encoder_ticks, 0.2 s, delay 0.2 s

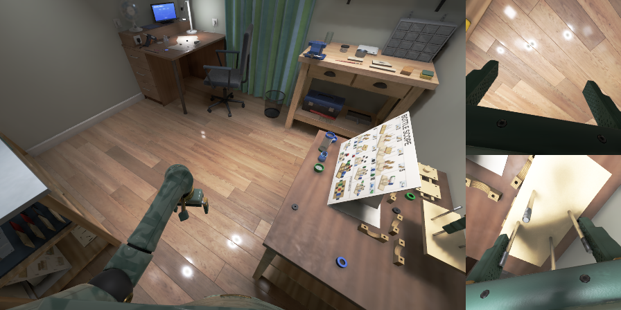R joints 11 51 22 75 91 -131 8, 341 -637 946, -1 1 -100, 22 -97 -1, 89. L joints 16 5 -16 89 50 -123 59, 416 181 799, 0 0 -100, 0 100 0, 110. Torso joints 410. Base. Head 3 48. Camera 123 3 1446, 67 4 -74, 5 -100 0
2175,2632,2303,2896,3085,562,2138,89,2229,2102,1862,3059,2622,651,2718,110,410,0,0,2048,2082,2591

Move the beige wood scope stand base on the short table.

1837,2591,2472,3262,3273,481,2338,79,2228,2103,1862,3060,2622,652,2717,110,410,0,0,2048,2082,2591
